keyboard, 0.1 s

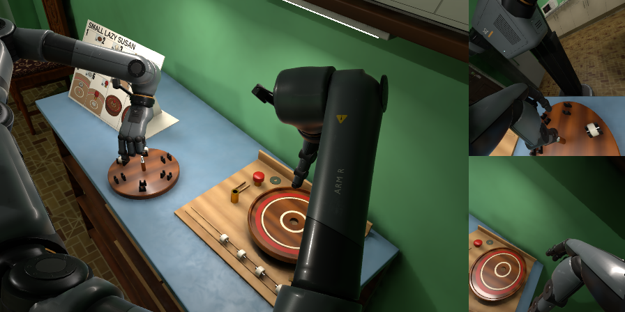R 176 439 485, 0 100 0, 80 0 60, 96, tips 17 -13 122, 29 106 123, 6 107 125, -18 107 121. L -255 673 784, -2 100 1, 18 -1 98, 19, tips 17 -22 123, 26 -71 125, 6 -44 75, -13 -40 66. Base. Camera 776, 3 65 76, 100 -4 0

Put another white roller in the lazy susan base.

L> d18 f1 s17 e1
